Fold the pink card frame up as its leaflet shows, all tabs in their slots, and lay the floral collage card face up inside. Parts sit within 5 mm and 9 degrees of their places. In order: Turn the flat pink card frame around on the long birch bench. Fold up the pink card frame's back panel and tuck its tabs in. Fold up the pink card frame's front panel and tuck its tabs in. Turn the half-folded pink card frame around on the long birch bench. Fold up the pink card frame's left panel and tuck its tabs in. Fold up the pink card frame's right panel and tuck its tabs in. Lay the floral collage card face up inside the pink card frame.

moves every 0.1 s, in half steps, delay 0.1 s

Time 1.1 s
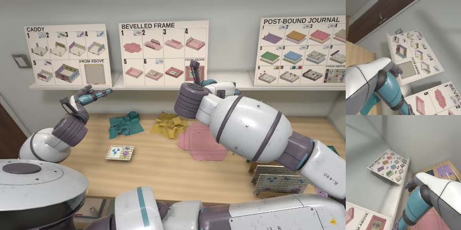C540 R539600414497538593599516497119t521487652i530630654m506630655e596601294 L416611428554499584582477447119t521513652i530370654m506370654e322676361

hold
Lt509495502i500496498m500499500
Lt546468501i502482492m500489498
Lt572431484i504471484m500472494
Lt564400459i506464476m500457485
Lt516392442i506470475m501455475
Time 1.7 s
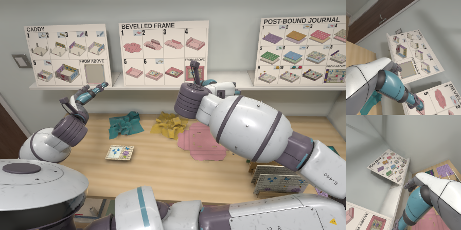C540 R539600414497538593599516497119t521487652i530630654m506630655e596601294 L416611428554499584582477447100t581470648i533349644m506350651e322676361

Lt480420453i504479480m501470478
Lt476461478i501494494m500489490
Lt485489496i501498498m500501501
Lt496506509i502509508m500536523
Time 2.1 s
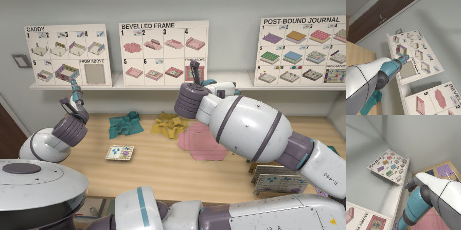C540 R539600414497538593599516497119t521487652i530630654m506630655e596601294 L416611428554499584582477447035t579376594i537327625m506314629e322676361

Lt490514517i503523518m501603516
Lt479521520i502533522m501629466
Lt470519514i502524515m501595432
Lt478514506i500516508m501537439
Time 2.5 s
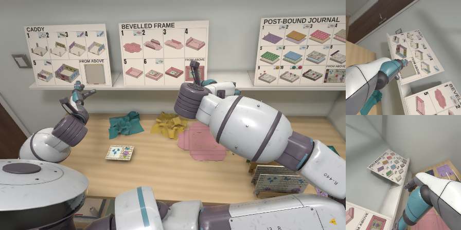C540 R539600414497538593599516497119t521487652i530630654m506630655e596601294 L416611428554499584582477447000t562392614i540353645m507436629e322676361

Lt488509502i500507503
Lt497503499m500500492
Lt499503501m500499494
Rt509504502i500504498m500501500
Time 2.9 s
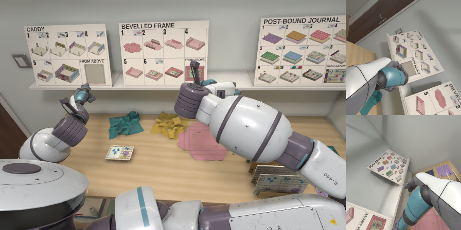C540 R539600414497538593599516497119t521487652i530630654m506630655e596601294 L416611428554499584582477447000t545402617i540364649m508451585e322676361

Rt546532501i502518492m500511498 Lt500502501
Rt572569484i504529484m500528494
Rt564601459i506536476m500542485
Rt516608442i506530475m501545475
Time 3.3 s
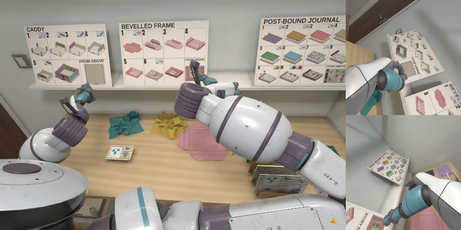C540 R539600414497538593599516497100t581530648i533651644m506650651e596601294 L416611428554499584582477447000t545404617i540364650m508450580e322676361

Rt480580453i504521480m501531478
Rt476539477i501506494m501512490
Rt486511495i501502498m500498501
Rt495495509i502491508m500465522
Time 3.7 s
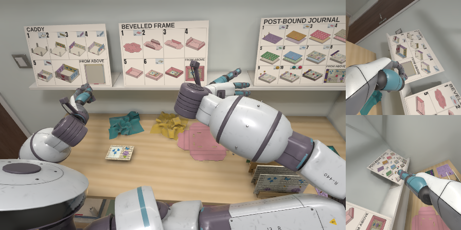C540 R539600414497538593599516497035t579624594i537673625m507686629e596601294 L416611428554499584582477447000t545404617i540364650m508450580e322676361

Rt490486517i503477517m500398517
Rt479479520i502467522m501372467
Rt471480514i502476515m501403433
Rt477485507i501486507
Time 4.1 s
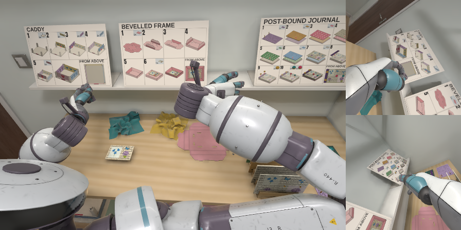C540 R539600414497538593599516497000t567612611i540652641m507587647e596601294 L416611428554499584582477447000t545404617i540364650m508450580e322676361

Rt489493502i500493503
Rt497497499m500500492
Rt500497501m500501494
R500496500t500497500 L500496500e513512502
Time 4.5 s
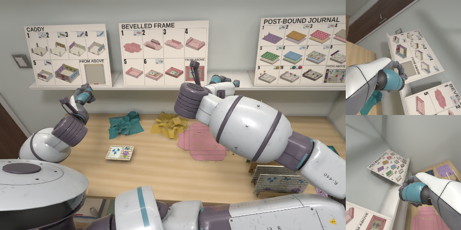C540 R539600414497538593599516497000t545598616i540637649m507549584e596601294 L416611428554499584582477447000t545404617i540364650m508450580e322676361

R499488498m500501497e497480491 L502488499e541540502
R501478497t499499500e495464485 L502478499e564554500
R501468497e495454487 L501468497e573546497
R501460497e497450491 L499458498e575532494
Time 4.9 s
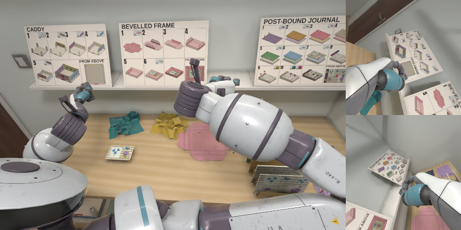C540 R539597413497538593599516497000t545596617i540636649m507550580e595595292 L416608428555499584581477447000t545404617i540364650m508450580e333684362

R502452499e497446492 L499450498e579522495
R500446500e497444492 L500446500502498499500e579510495
R500448500e498448494 L502450499e568500495
R500454500e499452496 L502454499e555492493
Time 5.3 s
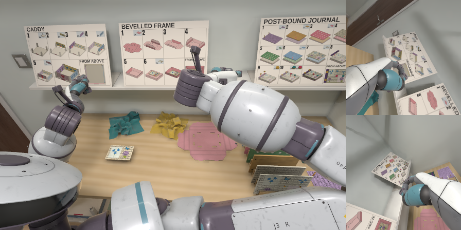C540 R539587413497538593599515497000t544596617i540636649m507550580e594583290 L416597428555499584582477447000t545404617i540364650m508450580e348686361

R500456500503500501500e501456497 L500456500e548488491
R500456500e501456497 L500456500e545484490
R500454500e501454497 L500456500e543482491
R500458500e501454497 L502456499e541480490
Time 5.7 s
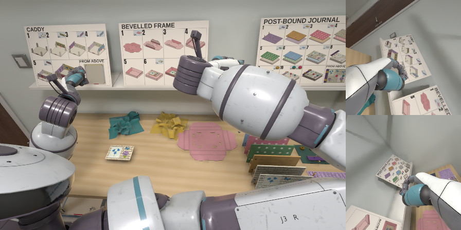C540 R539577413497537593599516497000t544596617i540636649m507550580e594574290 L416588428554499584582477447000t545404617i540364650m508450580e358682359

R499456498e502454499 L500456500e541478490
R501454497e502454499 L500452500503500501500e543476489
R502452499e502454499 L500452500e543474489
R500456500e502454499 L502456499e540474488
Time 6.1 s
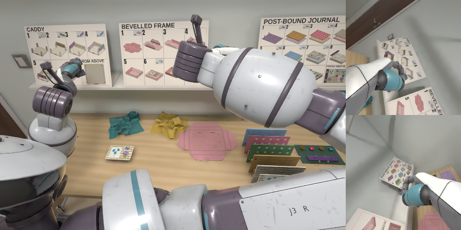C540 R539568413497537593599516497000t544596617i540636649m507550580e595564290 L416578428555499584582478446000t545404617i540364650m508450580e366677357

R500456500e502454499 L500456500e540472488
R500454500e502454499 L500456500e542470487
R502454499e503454501 L500456500e542470487
R501458497e504456501 L499456498e541470483
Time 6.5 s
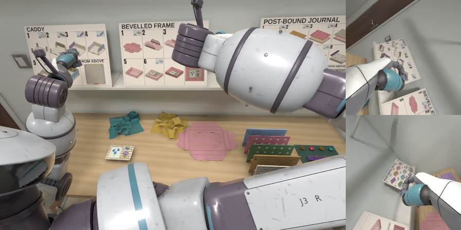C540 R539558413497537593599516497000t544596617i540636649m507550580e595554290 L416568428555498584582478446000t545404617i540364650m508450580e375671355

R499458498e504454501 L502456499e544468480
R500458500e505452502 L502458499e545468477
R500456500e503450503 L500458500e551468475
R500460500e504452505 L500460500e556468471
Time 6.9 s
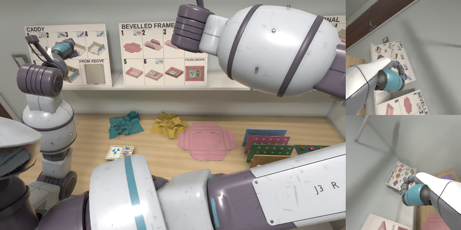C540 R539550413497537593599516497000t544596617i540636649m507550580e595547290 L417560428555498584582478446000t545404617i540364650m508450580e381666352

R498464501e506450506 L501464502e560470466
R499474503e507452508 L499476503e555476457
R499484504e505464509 L499488503497498499500e560486461
R498496505497500499500e500480506 L498502505e563498473
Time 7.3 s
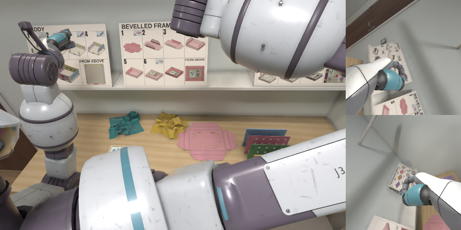C540 R539543413497537593599516497000t544596617i540636649m507550580e597537292 L417553428555498584582478446000t545404617i540364650m508450580e393660345

R498504505e498492505 L499508504e547506488
hold
hold
hold
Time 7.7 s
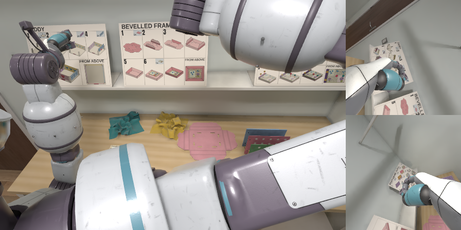C540 R539543414498538593599515496000t544596617i540636649m507550580e596534293 L416554429554499584582477447000t545404617i540364650m508450580e401660341

hold
B499500495
B498500483
R502498499 B496501466
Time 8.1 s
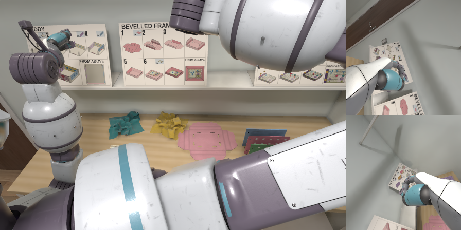C540 R540543413498538593599515496000t544596617i540636649m507550580e597534290 L417554429555499584581477446000t545404617i540364650m508450580e403660341

B494502451
B491502439
B490503431
B490503427
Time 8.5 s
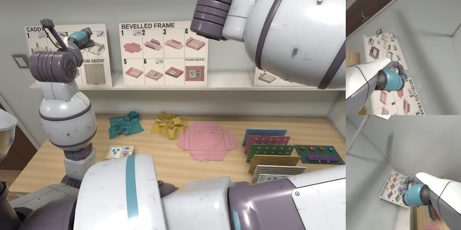C540 R558543398510538592597515484000t544596617i540636649m507550580e600534270 L439554428565499576574477437000t545404617i540364650m508450580e413660343

B491503427
B491502430
B492502437
B493502448
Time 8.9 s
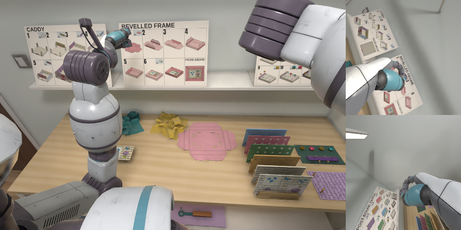C540 R587543362530538588591515462000t544596617i540636649m507550580e598534224 L478554419580499560558477422000t545404617i540364650m508450580e435660342

B495502463
B497501479
hold
hold
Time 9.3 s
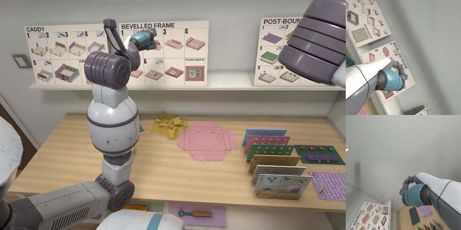C540 R596542345538537585587516454000t544596617i540636649m507550580e595534211 L493553412585499552550478417000t545404617i540364650m508450580e441660341

hold
hold
hold
hold
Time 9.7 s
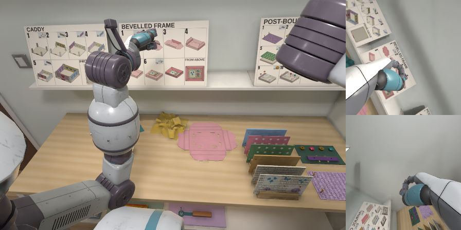C540 R596543346538538584587515453000t544596617i540636649m507550580e595534212 L493554413586499552550477417000t545404617i540364650m508450580e441660341

hold
hold
hold
hold
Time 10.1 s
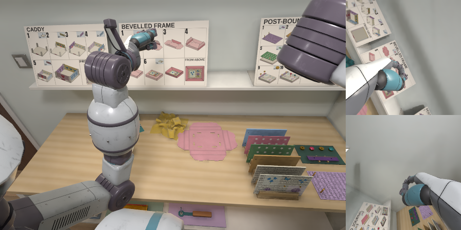C540 R596543346539538584587515453000t544596617i540636649m507550580e595534211 L493553413586499552550477417000t545404617i540364650m508450580e441660341

R499504504501498501500
R496512510503496506500e504504504
R492522520506496511500e507506510
R488532530507494518500e509510514
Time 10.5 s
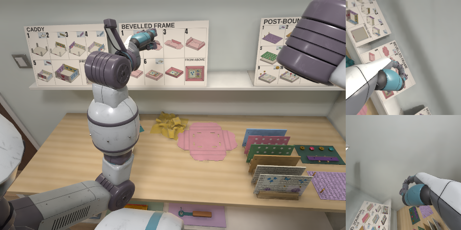C540 R596544347536537585587518455000t544596617i540636649m507550580e596535212 L493553413586499552550477417000t545404617i540364650m508450580e441660341

R482542541510490524500e513518518
R477548547513488529500e517522520
R470558551516488535500e520524525
R463568556516488541500e522528529
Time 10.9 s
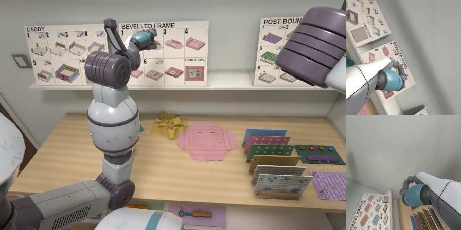C540 R591553356524536590585537463000t544596617i540636649m507550580e599539217 L493553413586499552550477417000t545404617i540364650m508450580e441660341

R453574560516488549500e523534534
R444578563518488556500e523540534
R436582563519490563500e523544536
R427586563518492570500e525548538
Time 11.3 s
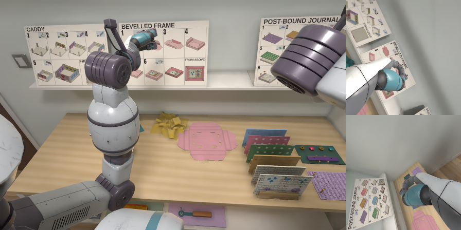C540 R582566367507530595571565474000t544596617i540636649m507550580e603544223 L493553413586499552550477417000t545404617i540364650m508450580e441660341

R419582561517496578500e525550541
R413582558514498583500e523554542
R408578555511500589500e520558542
R403572551507504596500e519562544
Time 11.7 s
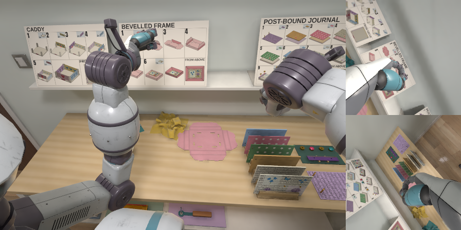C540 R565583380493517598528595486000t544596617i540636649m507550580e608555232 L493553413586499552550477417000t545404617i540364650m508450580e441660341

R400568545503506600500e516564544
R402558541500510603500
R404556538496512608500
R409546537490512610500
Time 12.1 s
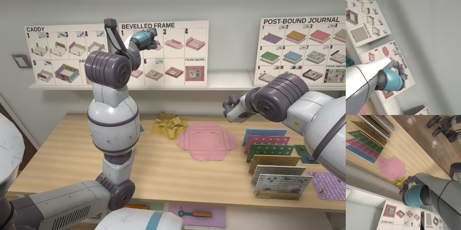C540 R543598391492506599451586491000t544596617i540636649m507550580e612574244 L493553413586499552550477417000t545404617i540364650m508450580e441660341

R416538532486514612500
R423534531482514611500
R433532529479516611500
R443530531478516612500
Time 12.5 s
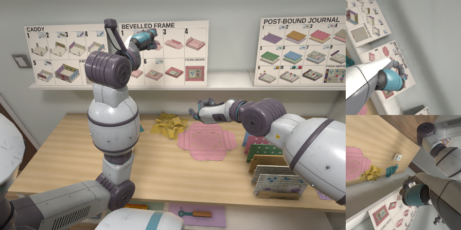C540 R528605397497510599406534493000t544596617i540636649m507550580e613586250 L493553413586499552550477417000t545404617i540364650m508450580e441660341

R454528530476516611500
R462530530475516606500e485592533
R472532529475518604500e482584530
R481532529478518601500e479584527
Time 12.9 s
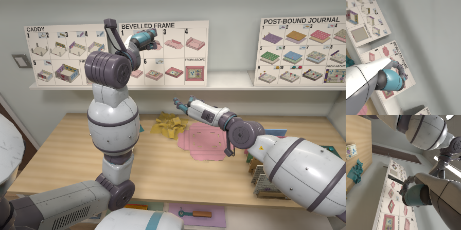C540 R519612404495526596410457507000t544596617i540636649m507550580e611604257 L493553413586499552550477417000t545404617i540364650m508450580e441660341

R492546526478518598500e476586522
R500548523479518594500e473582519
R505552518480520587500e473576516
R509556514480520581500e472570512
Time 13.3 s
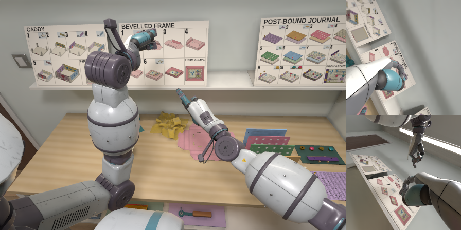C540 R517622409484536592467410529000t544596617i540636649m507550580e605623263 L493553413586499552550477417000t545404617i540364650m508450580e441660341

R510560513483520575500e472566512
R511560508484520568500e472560509
R511562505485520561500e472556509
R511558503487520554500e475550506
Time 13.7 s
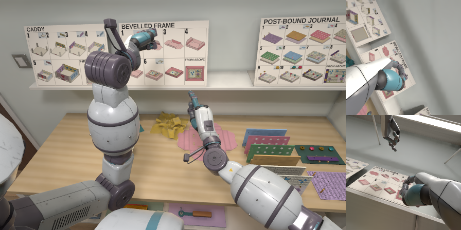C540 R519632411477537590515410541000t544596617i540636649m507550580e601633264 L493553413586499552550477417000t545404617i540364650m508450580e441660341

R510556498488518547500e476544505
R506550497491516541500e477538503
R506542497493514533500e480532503
R506536497495512526500e483524503
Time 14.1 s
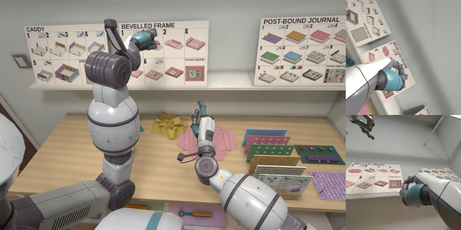C540 R521644411474535590553427543000t544596617i540636649m507550580e595643265 L493553413586499552550477417000t545404617i540364650m508450580e441660341

R504530496495510520500e489520503
R503516497496508513500e492512503
R501512499497504506500
hold
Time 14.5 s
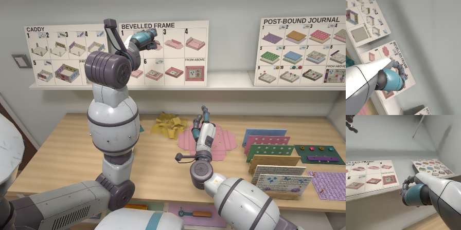C540 R522650411475534591564436542000t544596617i540636649m507550580e593646265 L493553413586499552550477417000t545404617i540364650m508450580e441660341

hold
hold
hold
R510510507494500497500 L501534496504506510500e432524521
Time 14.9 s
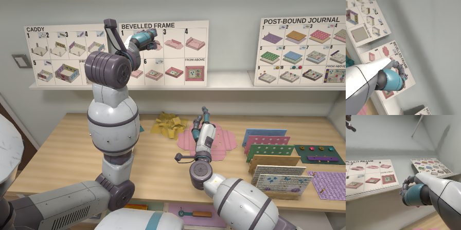C540 R522650411475534591564436542000t544596617i540636649m507550580e593646265 L493553413586499552550477417000t545404617i540364650m508450580e441660341

R521520515487500496500 L501568493510514521500e361540540
R524526521484502493500 L496590496512518525500e318540547
R523524522483502492500 L496586496512520525500e331526534
R526526519483502492500 L498590493510520527500e362526508
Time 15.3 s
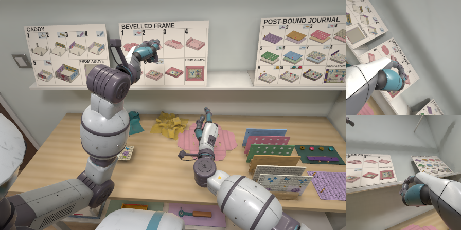C540 R526655414478544587562437548000t544596617i540636649m507550580e595643267 L493569411590509544544491411000t545404617i540364650m508450580e411667348

R531526519483500492500 L503594489510522530500e384530488
R533530521483500492500 L504600490512524531500e388530481
R531528522481502490500 L500602494513524532500e388522481
R530530524480502492500 L494602497513522532500e391514483
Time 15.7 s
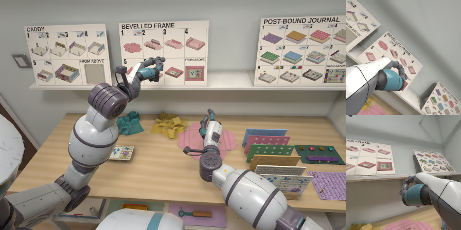C540 R532661418481554582559440554000t544596617i540636649m507550580e597639269 L494587409591524533532506406000t545404617i540364650m508450580e393671346

R529526525480502492500 L494598497515522531500e405512480
R530532524480502492500 L497598497513524529500e418510476
R530528524481500490500 L500596497512524531500e419500483
R532526525481500490500 L499592499513522532500e415486493
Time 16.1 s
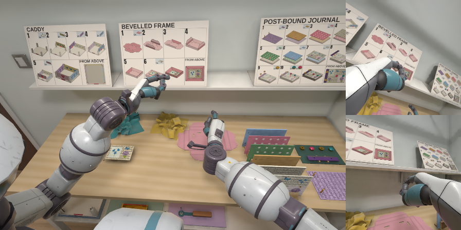C540 R540668423486567573556445562000t544596617i540636649m507550580e598635274 L493610408588543521512522403000t545404617i540364650m508450580e370674341

R530528524481502490500 L496596501513522532500e417480500
R529530525480502492500 L494594503513522529500e424476504
R529528525480502492500 L496590501513522529500
R530524526481500490500 L497588503513522532500
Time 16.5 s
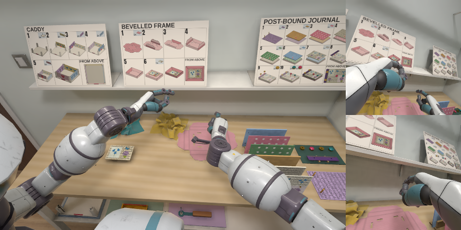C540 R546674428491577563553450569000t544596617i540636649m507550580e598633279 L492630407579560514492532406000t545404617i540364650m508450580e355670341

R530526526481500490500 L500586503513522532500
R530526526481502490500 L499586504513522532500
R530526526480502492500 L499586504512522531500e462460522
R530526526480502492500 L499582507513522529500e469458526
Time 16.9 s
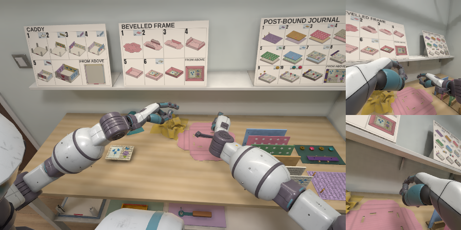C540 R553680433497585552551457575000t544596617i540636649m507550580e597632285 L492649407565575509470537412000t545404617i540364650m508450580e347663345

R530524529483502492500 L502580507513522529500
R529526528481500490500 L503580506513522532500
R532522531481500490500 L504578507513522532500
R530522532481502490500 L504578507513522532500
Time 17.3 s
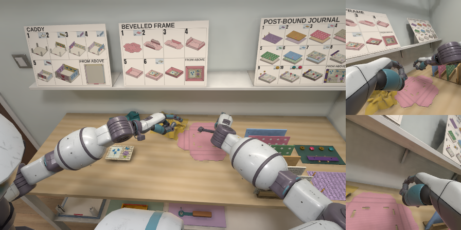C540 R558685438502591542549463579000t544596617i540636649m507550580e596631290 L491664409550586509451536421000t545404617i540364650m508450580e344658348

R526528528481502490500 L507578507512522531500
R524528526483502492500e485494541 L507574507513520529500e515472531
R522532524483502492500 L509572506513520529500
R519536521483502492500 L507574507513520529500
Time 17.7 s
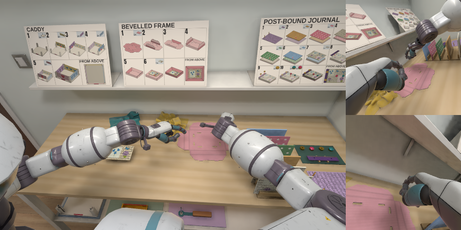C540 R565692444508596528548472583000t544596617i540636649m507550580e592630301 L492682410530595512431530434000t545404617i540364650m508450580e347651356

R512544514487500493500 L507578504509516522500
R507548507491500494500 L507584501506510514500
R503554500 L504588499e514524488
R499546499 L501578499
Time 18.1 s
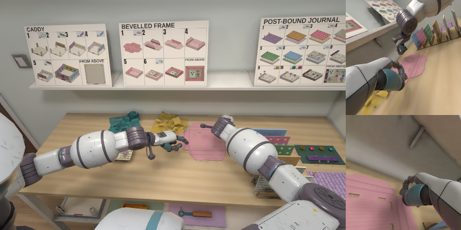C540 R567701445512597521547476585000t544596617i540636649m507550580e589632305 L493697411520597514422524442000t545404617i540364650m508450580e350652357

R500528500 L499546499
L500514500
hold
hold
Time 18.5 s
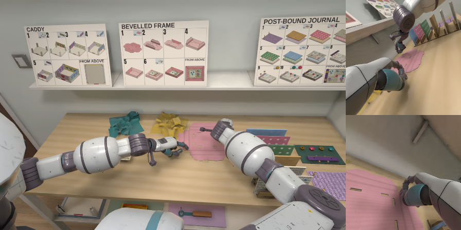C540 R567705445512597521547476585000t544596617i540636649m507550580e587635305 L493705411520597515422524442000t545404617i540364650m508450580e351655355

hold
R499516496 L504518501
R497534492e496508499 L507536504
R497546492 L506548503
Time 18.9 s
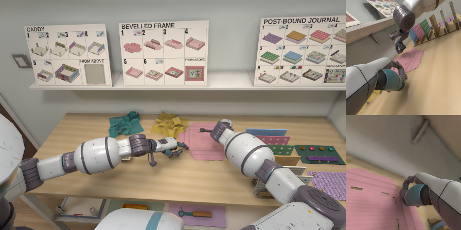C540 R567708445512597521547476585000t544596617i540636649m507550580e587636305 L494708411520597514422524442000t545404617i540364650m508450580e352655354

R499536499 L506540503
R499522499 L501526501
hold
Ri501498501
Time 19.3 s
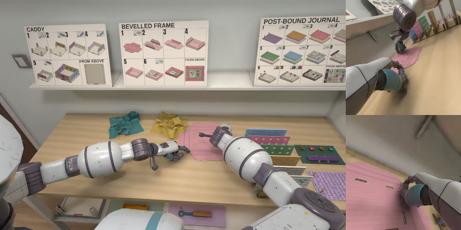C540 R566713444512597522547475585000t544596617i540639648m507550580e586638305 L494714411520597515423525442000t545404617i540361648m508450580e354659352

R501508501 Li500503501
R500506500i501496502 Li500504502
R494502489i500495502 L503502506
R488496478496500501500i500494503 L504500510i500505502
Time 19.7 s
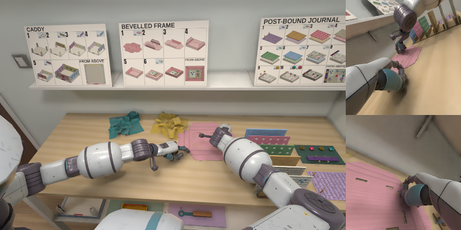C540 R566713444512597522547474584000t544596617i540639648m507550580e586639304 L495714411521597515423526442000t545404617i540361649m508450580e354659352

R483496469 L497500497499500504500
R477498464i500494503 L484500476i500504501
R465502450i500495502e515496473 L468502450
R456502433i500493502e519494466 L457504436
